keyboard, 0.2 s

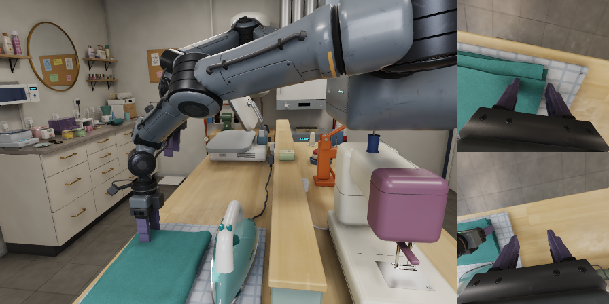R -199 228 937, -9 100 2, 16 0 99, 58. L -237 412 724, 0 100 0, 17 0 99, 53. Base. Camera 452, -1 25 97, 100 3 0

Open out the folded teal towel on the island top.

L> a1 f1 s4 x40
